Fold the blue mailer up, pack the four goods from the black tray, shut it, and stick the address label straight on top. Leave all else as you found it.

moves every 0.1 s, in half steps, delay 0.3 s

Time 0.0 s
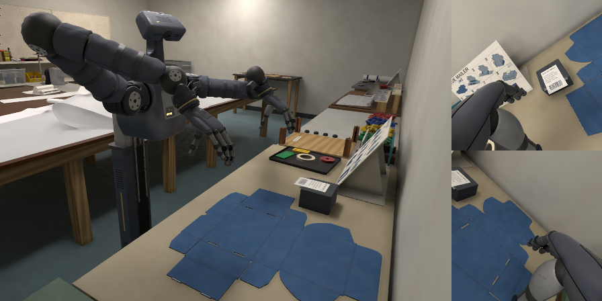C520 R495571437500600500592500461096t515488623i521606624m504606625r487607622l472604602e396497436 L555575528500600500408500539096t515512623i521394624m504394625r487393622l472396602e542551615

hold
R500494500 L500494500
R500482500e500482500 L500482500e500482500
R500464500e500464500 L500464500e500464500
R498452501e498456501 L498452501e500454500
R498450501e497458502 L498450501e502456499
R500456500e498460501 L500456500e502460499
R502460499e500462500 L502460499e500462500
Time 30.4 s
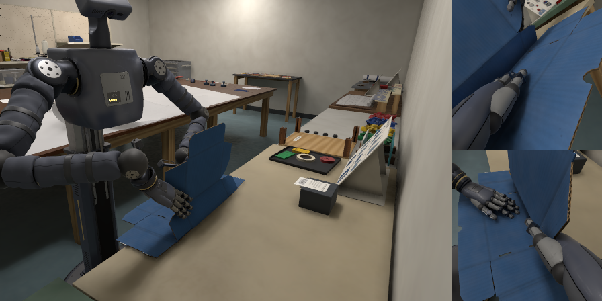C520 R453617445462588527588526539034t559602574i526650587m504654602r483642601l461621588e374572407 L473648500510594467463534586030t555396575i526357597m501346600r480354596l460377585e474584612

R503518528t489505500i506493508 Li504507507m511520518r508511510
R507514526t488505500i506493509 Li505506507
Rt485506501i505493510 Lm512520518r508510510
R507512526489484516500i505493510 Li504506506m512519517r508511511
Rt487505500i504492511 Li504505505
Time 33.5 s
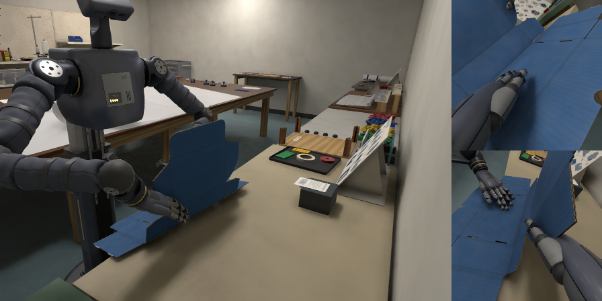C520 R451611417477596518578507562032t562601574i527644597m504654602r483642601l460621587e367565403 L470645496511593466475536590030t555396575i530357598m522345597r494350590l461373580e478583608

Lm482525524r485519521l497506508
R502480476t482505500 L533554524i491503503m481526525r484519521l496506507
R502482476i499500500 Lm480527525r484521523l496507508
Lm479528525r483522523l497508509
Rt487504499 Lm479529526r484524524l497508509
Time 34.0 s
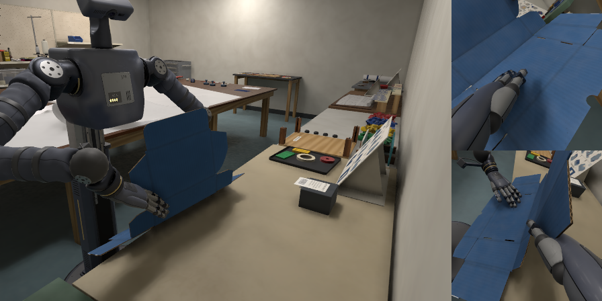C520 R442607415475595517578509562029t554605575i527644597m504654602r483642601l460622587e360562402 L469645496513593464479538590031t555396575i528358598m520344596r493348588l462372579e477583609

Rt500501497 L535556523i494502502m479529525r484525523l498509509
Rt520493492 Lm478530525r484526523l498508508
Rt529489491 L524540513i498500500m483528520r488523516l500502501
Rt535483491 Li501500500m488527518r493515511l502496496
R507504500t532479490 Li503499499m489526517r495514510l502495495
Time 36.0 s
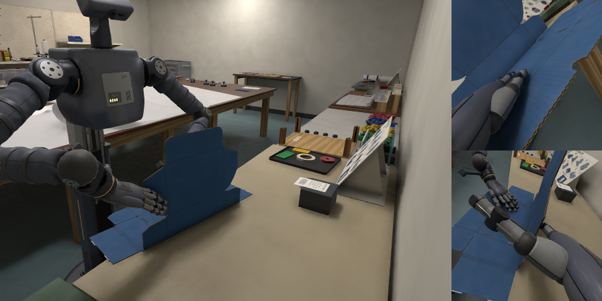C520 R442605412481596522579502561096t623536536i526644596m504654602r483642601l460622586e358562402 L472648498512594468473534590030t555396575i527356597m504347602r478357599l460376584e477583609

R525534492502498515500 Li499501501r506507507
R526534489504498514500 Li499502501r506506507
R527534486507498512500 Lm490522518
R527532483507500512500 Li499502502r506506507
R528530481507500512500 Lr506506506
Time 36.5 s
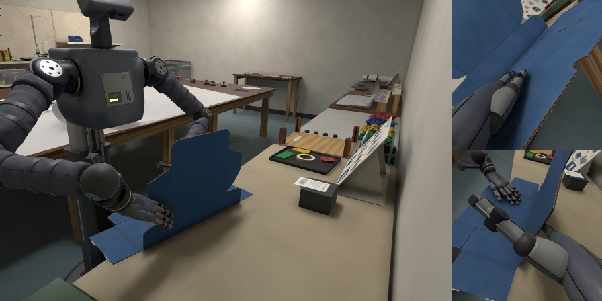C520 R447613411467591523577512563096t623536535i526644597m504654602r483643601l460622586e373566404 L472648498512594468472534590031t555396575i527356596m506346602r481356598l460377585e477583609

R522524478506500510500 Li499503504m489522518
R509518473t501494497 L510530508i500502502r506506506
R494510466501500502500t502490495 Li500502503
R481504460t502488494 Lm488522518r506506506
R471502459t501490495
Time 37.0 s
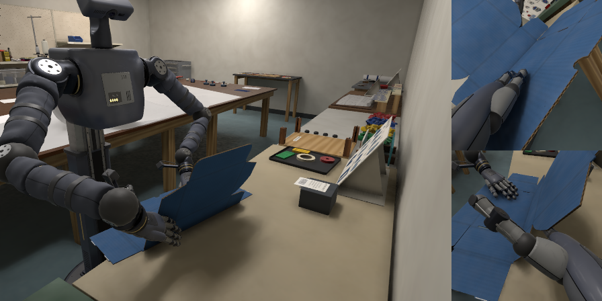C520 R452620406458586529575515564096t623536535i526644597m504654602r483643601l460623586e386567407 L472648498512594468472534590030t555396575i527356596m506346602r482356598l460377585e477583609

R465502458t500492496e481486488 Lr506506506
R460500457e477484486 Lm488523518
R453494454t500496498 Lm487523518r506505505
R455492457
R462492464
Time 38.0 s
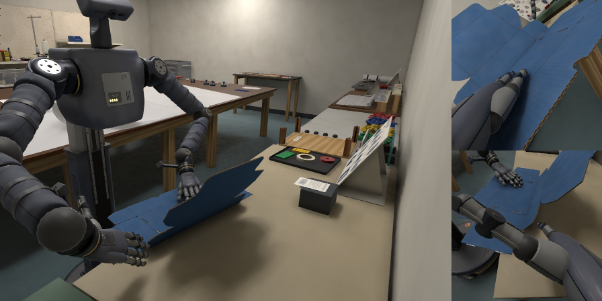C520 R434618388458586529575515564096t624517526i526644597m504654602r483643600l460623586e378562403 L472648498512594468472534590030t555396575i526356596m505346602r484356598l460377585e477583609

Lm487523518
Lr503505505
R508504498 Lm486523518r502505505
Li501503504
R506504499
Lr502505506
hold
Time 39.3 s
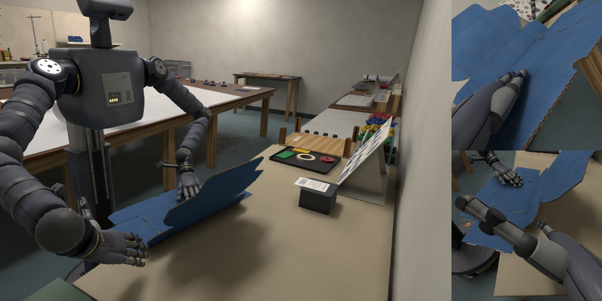C520 R434618388458586529575515564091t621543543i526644597m504654602r483646597l460623585e378562403 L472648498512594468472534590030t555396575i526356596m504346602r483355598l460377585e477583609

Rt485507502r500499500 Li502502503m487523519r502503503
Rt494502501r500499500 Li502503503m487523518r502504504
Rr500499500 Lr502504505
R504502500r499504495 Li502504504r502503503
R486498515498498501500 Li502502502m488523517
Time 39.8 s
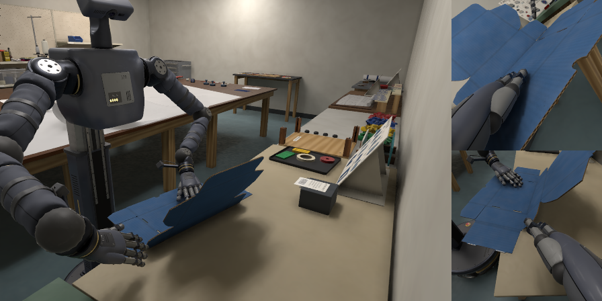C520 R434618388458586529575515564030t558603574i526644597m504654602r483641602l460623585e378562403 L472648498512594468472534590031t555396575i526356596m504346601r483355598l460377585e477583609

R459490537493496500500
R437488554489496497500 Lr501502501
R427488568486496497500 Li502502501r501502501
R424492574485494495500e378446499 Li503502500m488522517r501502500
R425498576485494495500e389428502 Li503501499r501501499
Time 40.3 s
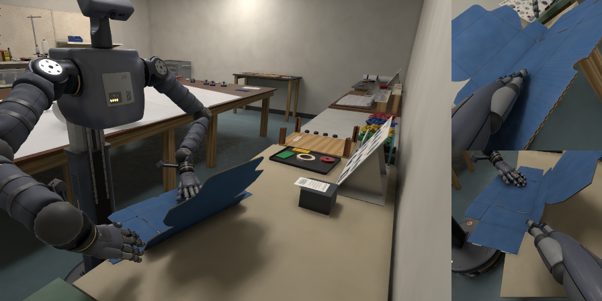C520 R427617393458587525574517565030t556604575i526644597m504654602r483642602l460623585e363561402 L472647498512594468473534590029t555396575i526357598m504348603r483357600l460377585e477583609

R427504577485494495500 Li503501498m488522517r501500498
R428508579485492495500 Li502502500m488522518r501502500
R429516580484492496500
R432524581484492496500 Lr501502501
R437536578481492495500 Lm489524520
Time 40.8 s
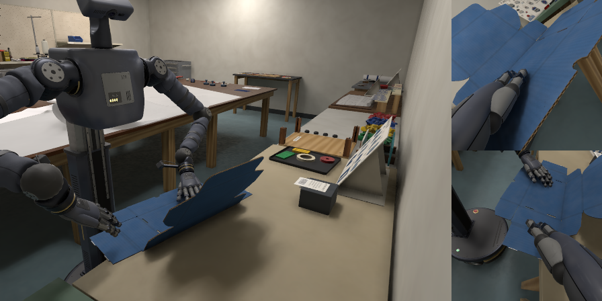C520 R407616413461592509571524566030t556604575i526644597m504654602r483642602l460623585e335543403 L472648498511594468472534590030t555396575i528356595m504346601r483355596l460377585e477583609

R440548571477490493500 Li500502503r501502502
R452568560474488492500 Lm490525521r500502503
R468586543474488492500 Li499502504
R487582522479490492500 Lm490526521r500502504
R504562502482492494500 Li499503504
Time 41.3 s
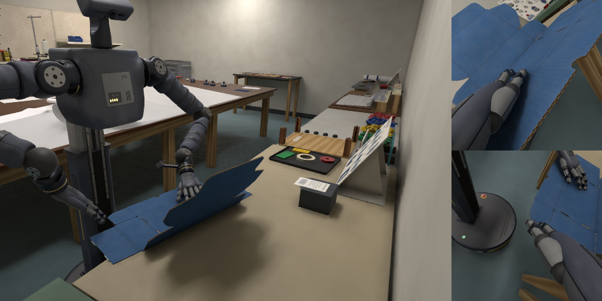C520 R388625433465593487567534566030t556604575i526644597m504654602r483642602l460623585e328530405 L472648498511594469472533590031t555396575i528356594m503345600r483355595l460377585e478583609

R514536489489496497500 Lm490527521
R518514484 Li499503504m491527521r500504506
R522502478500496500500 L510530505518488510500i499503505r500503504
R520500471500492500500 L508530505516484511500i499504505m491526521
R520502467500490500500 L505530504516482511500i499503504m491526521r500502503
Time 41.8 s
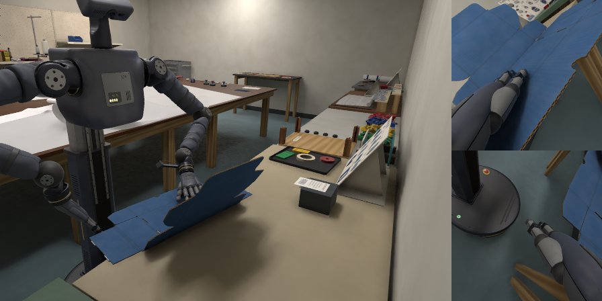C520 R386641436471591471564541564030t556604575i526644597m504654602r483642602l460623585e329541406 L472648498512594469473533590031t555396575i527356595m503346601r483355596l460377585e477583609

R520502467500490500500l500499501 L505530504518482510500m492526521
R521500469500490500500l500501500 L503530505518482510500i500504504r501502503
R522500470500490500500 L501530506516482511500i500504504r501502502
R522500470500492500500l499500501 L499530505516484511500m494527521r501502503
R521502469501492502500l499498502 L499530505516484511500i501504505r502503503
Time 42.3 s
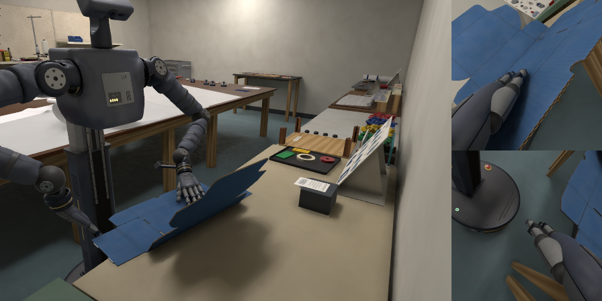C520 R391641428474591468559541569030t556604575i526644597m504654602r483642602l460622585e330542405 L471648497513594469466534588031t555396575i526356596m502346601r482355597l460377585e475586608

R522500470500492500500l499498501 L497530507516484511500m495527521r502502502
R522500470500492500500l499497503 L494530506516484511500i502504505r502502502
R522500470498492501500l498501497 L494530506516486511500m496527522r502502502e503510477
R523502472500492500500l498503496 L492530507516486511500i503503504r502503502e503508477
R523502472500492500500l498504494 L492530507516486511500i503503503m497528522r502503503e499512479
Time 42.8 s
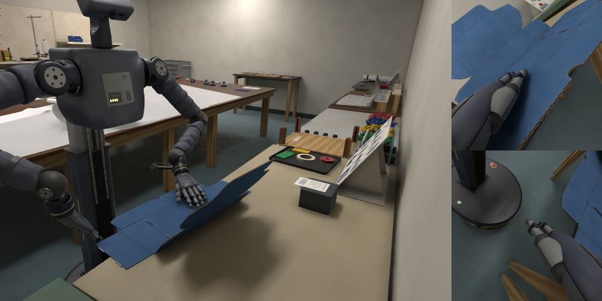C520 R396641420477591466553541574030t556604575i526644597m504654602r483642602l461621588e332545405 L470648496516594471457533584031t555396575i525356596m502346601r482354597l460377585e472589606

R523500472501492502500l498503495 L491530505515486510500e496514481
R517500482501494502500l497502495 Li503505505m498528522r501502503
R511500491l497502495 L495530510i503504504m499528522r501504504
Rl497502495 L496530512514496512500i504503503m499528522r501503503
Rl497502494 Lm500528522
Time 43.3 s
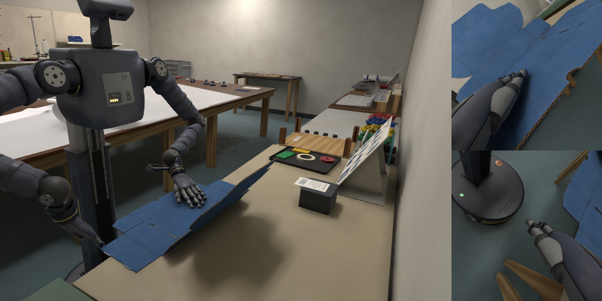C520 R401641414479591464547541578030t556604575i526644597m504654602r483642602l461621587e334549405 L469648495518594472449533580031t555396575i526356597m501346601r483355597l460377585e470592604

Rl497503493
Rl497503493 L495516510i504503502m500528522r501503503
Rl498502495 L495498510i504503502
Rl498501497 L496482509i503502501m500527520
Rl499500500 L500472507i502500498m500525518r499499500
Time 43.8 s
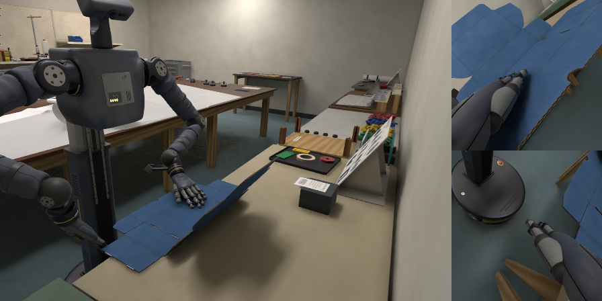C520 R402641412480591464545541579030t556604575i526644597m504654602r483642602l460623582e335549405 L469647495519594472448533579030t555396575i526357598m502347602r483356597l460377585e470592604

Rl500500501 L499480505i498496496m501523515r499498498
Rl501499503 Lm501516509r499498498
R498500501l502499504 Li498496496m501509505r499498498
Rl502499504 L499506503505500504500i499497496m501506504
Rl501498503 Lm501504503
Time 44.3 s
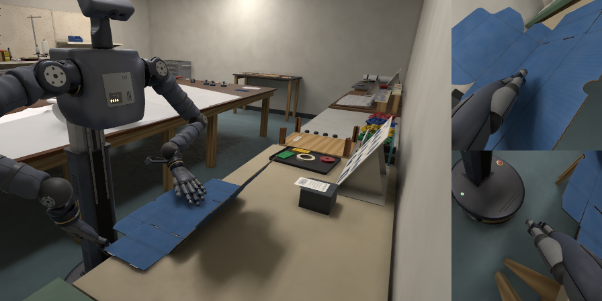C520 R402641412479591464546541579030t556604575i526644597m504654602r482642602l458625579e335549405 L468641496516596476447529580019t555396575i529361602m503364618r483357599l460377585e472590604

Lm501502501
Rl500499501 Li500497496m501500500 B493500499
Li500497496m501498498 B479500499
Lm502498499 B465500500
Lm502499499 B461500500
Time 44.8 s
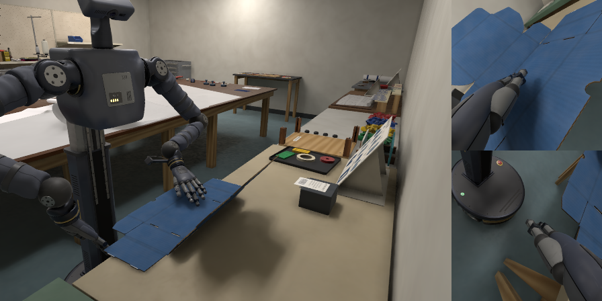C520 R402641413479591464546541579030t556604575i526644597m504654602r482642602l460623585e334549405 L468641497515596477447527580021t555396575i527358599m504363617r482355597l460377585e472590605

Lm501498499 B467500500
L502502499m500492493 B481500499
Lm500491491
Lm499492492
Lm499495495
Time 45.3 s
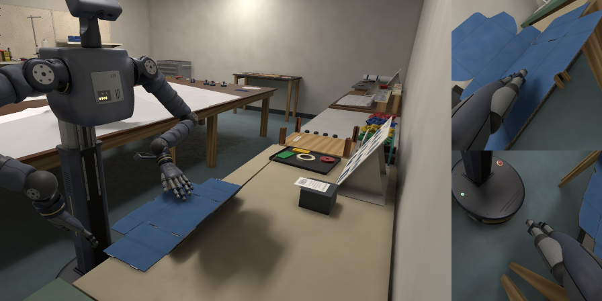C520 R387640421480591464546541579030t556604575i526644597m504654602r482642602l460623585e321549413 L454641506515596478446526580023t555396575i526358599m505358613r482355597l460377585e459590612

hold
hold
hold
hold
hold
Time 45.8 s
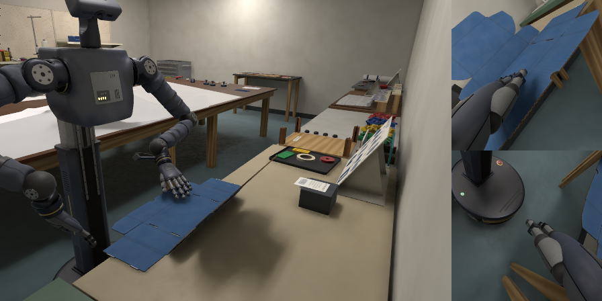C520 R387641421479591464546541579030t556604575i526644597m504654602r482642602l460623585e320549414 L453642505514597479446526580029t555396575i526358599m504347602r482355597l460377585e458590612

hold
R496498512504510495500 L509482495505502509500
R494496525509520488500 L521464488513504518500
R496496535511526484500 L529452482519506524500
R499496545513530483500 L529450482522508529500
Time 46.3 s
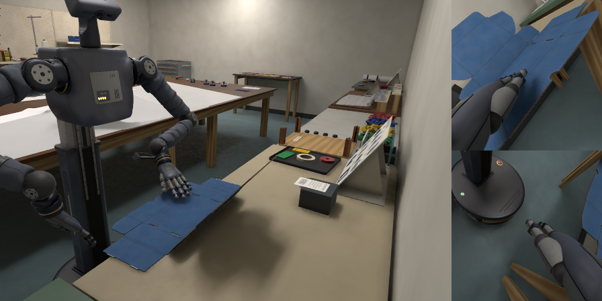C520 R387641422479591465547541578030t556604575i526644597m504654602r482642602l460623585e319548414 L453642506513597479446525581029t555396575i526358599m504347602r482355597l460377585e460589612

R501496556515530482500 L529450482520508530500
R503498563515530482500 L529454482520508530500
R509498572515530482500 L527460483523508530500
R514498581515532482500 L528462481523506530500
R519498594515530482500 L528466481520506530500e536462452
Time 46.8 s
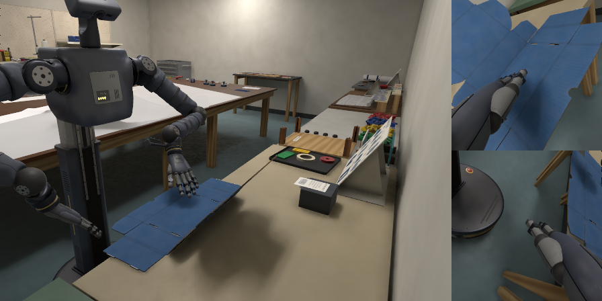C520 R387640432486597478569525568030t556604575i526644597m504654602r482642601l460623585e315542414 L459630502492600495448500586029t555396575i526358599m504347602r482355597l460377585e472581604

R526496604516530483500 L528468481520508530500
R529496606514528484500 L527472483520508530500
R531498605510528485500 L526476482520506530500
R536498605510524485500 L529482482522506529500
R538498601509522488500 L527490483521506527500
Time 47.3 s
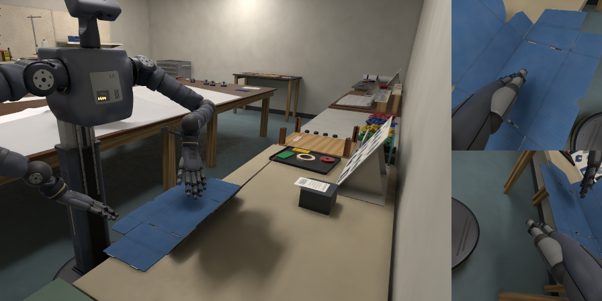C520 R393640459499600496589503545030t556604575i526644597m504654602r482642601l460623585e312551418 L467620497463591519460467586029t555396575i526358599m504347602r482355597l460377585e484569588

R540508593507514489500 L519520486515506521500
R540520585505508490500 L511552491508504514500
R536544567504502491500 L505566497
R533562546501500495500 L503558501
R542560512501500497500 L499554505
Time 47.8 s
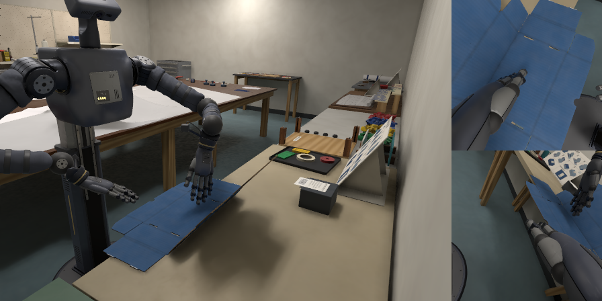C520 R403641486511599503595489528030t556604575i526644597m504654602r482642601l460623585e309579439 L472619493445576536476445580029t555396575i526358599m504347602r482355597l460377585e484569575

R558544484 Lm496500499
R559526466 L501540497m495500499
R547510469 L499538498
R526502482 Lm491501501r491501500
R512500493 Lm490500500r490501501
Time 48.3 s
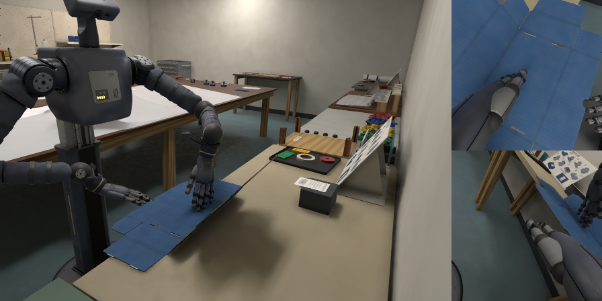C520 R413652494515599503595485527030t556604575i526644597m504654602r482642601l460623585e316590446 L473624493448580529472452583029t555396575i526358599m510347602r488355598l460377585e483571578

Lm489500500r490502502
Lm491500501r492502502
Lm491500501r491503503
Lm490502503r491503503
R506502494 Lm489504504r490503503
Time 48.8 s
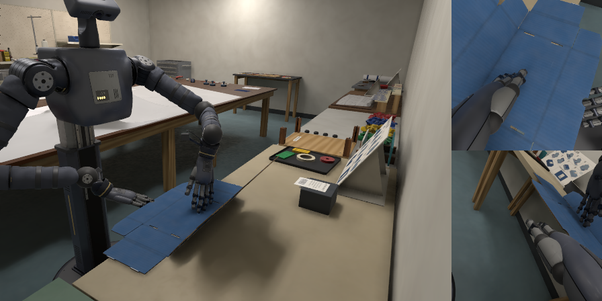C520 R419653490515599504595485527030t556604575i526644597m504654602r482642601l460623585e321592444 L473625492449581529473453584030t555396575i526358599m508345599r486353595l460377585e483571578

Lm489503503r489503504
Lm488504503r489504504
R506504494 Lm489504504r489505504
Lm489505505
Li500498498r490505504
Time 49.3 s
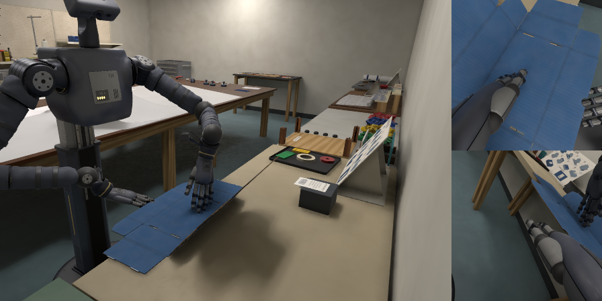C520 R419653490515599504595485527030t556604575i526644597m504654602r482642601l460623585e321591444 L473625492449581529473454584030t555396575i526358599m506345600r484354596l460377585e483571578

R507490496 Li501497497r490505504
R509470495 Lm490505504r490505505
R512450493 Li500498497
R515438491499500503500 Lm490505505
R520434488499500505500
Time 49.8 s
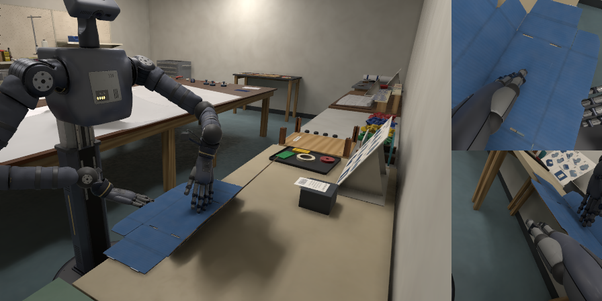C520 R419652489515599504595485527030t556604575i526644597m504654602r482642601l460623585e321591443 L473625492449581528474454585030t555396575i527356597m505346601r483355596l460377585e483571578

R527432486499500510500 Li500498498
R533436482497500514500l499503497
R542440477495500515500l499503496 Li501498497
R552448473495500515500l498504496 Li500499499m491506506
R558454469494500518500 Li500501501
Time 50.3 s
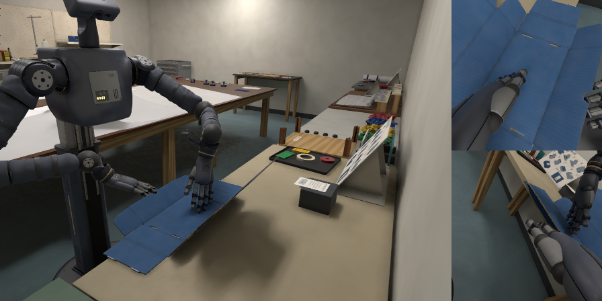C520 R422635487509600503596491527030t556604575i526644597m504654602r482642601l461621588e328590437 L473625492449581529474454585031t555396575i526356597m504346601r482355597l460377585e483571578

R564466466494500520500l497505494 Li500502502
R570478465492500526500l497505493 Li500501501
R566492467492500526500r499504495
R556504473495500522500r497505493l499500500 Lm492506506r491506505
R538512482497500514500r496506491l501498503 Li500501501
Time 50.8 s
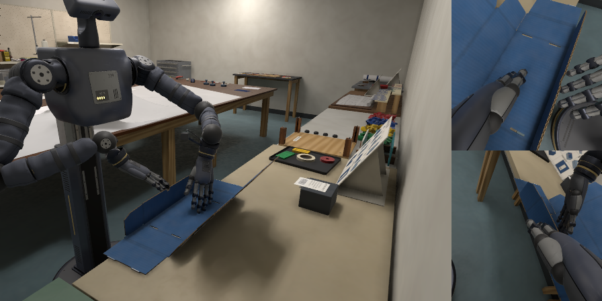C520 R434624480492600497596509527030t556604575i526644597m504654602r484641603l460623585e352592433 L473625492449581529474454585030t555396575i527356597m504346601r482355597l460377585e483571578

Rr495506491
R510506494r495506491l501498502
Rr495506491
Rr495505491 Lr491506506
R500506493501500497500r494505490 Lm493506505
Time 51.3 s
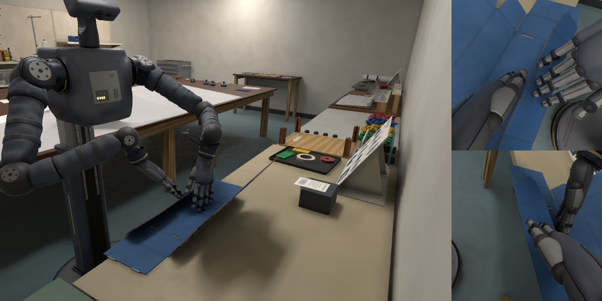C520 R442623476479598494594522527030t556604575i526644597m504654602r485641602l460624584e363591434 L473625492450581529474454585030t555396575i527357597m504346602r482355597l460377585e483571578

R485504490506500487500
R464504499507500481500r495505492 Lm493506506r491506505
R449506512506500482500r497501498 Lm493506506r491505505
R443516521506500487500r499499501
R442530516505500492500r500498504 Lr491505504
